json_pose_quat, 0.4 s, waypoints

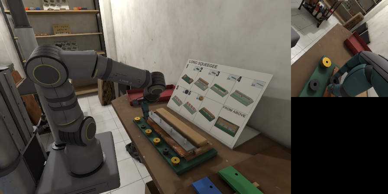R 333 60 924, 0 2 -100, -1 100 2, 9, tips 12 23 105, 13 51 106, 5 37 53. Base. Camera 176 -522 1280, 24 88 -40, 96 -29 -5
{"arm": {"position": [0.333, 0.060, 0.924], "rotation": [0.001, -0.007, 1.000, 0.010], "gripper": 0.009, "thumb": [0.012, 0.023, 0.105], "index": [0.013, 0.051, 0.106], "middle": [0.005, 0.037, 0.053]}, "base": [0.000, 0.000, 0.000]}

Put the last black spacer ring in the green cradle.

{"arm": {"position": [0.318, 0.050, 0.892], "rotation": [-0.002, -0.047, 0.999, 0.010], "gripper": 0.000, "thumb": [0.014, 0.034, 0.102], "index": [0.015, 0.039, 0.102], "middle": [0.005, 0.038, 0.052]}}
